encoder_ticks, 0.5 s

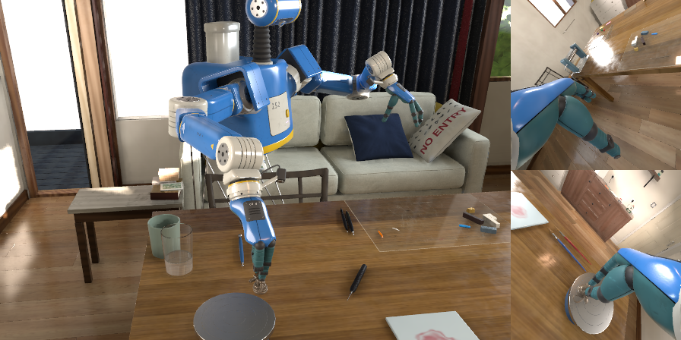R joints 20 93 -22 55 82 -55 21, 480 -794 133, 0 0 -100, 68 -73 0, 0, tips 15 35 125, 16 53 126, 7 45 64. L joints 43 64 -21 130 58 -98 56, 507 216 182, 0 0 -100, -100 0 0, 96, tips 15 12 123, 21 -106 124, 4 -106 125. Torso joints 474. Base. Camera 816 -1412 611, -45 81 -37, 87 49 0
2277,3109,1800,2677,2985,1423,2285,0,15,35,125,16,53,126,7,45,64,2535,2777,1814,3529,2709,934,2686,96,15,12,123,21,-106,124,4,-106,125,474,0,0,2048

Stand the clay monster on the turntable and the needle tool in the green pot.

2349,3055,1782,2524,2937,1419,2250,0,16,45,122,18,44,123,7,45,64,2535,2778,1815,3529,2709,935,2686,96,15,12,123,21,-106,124,4,-106,125,474,0,0,2048
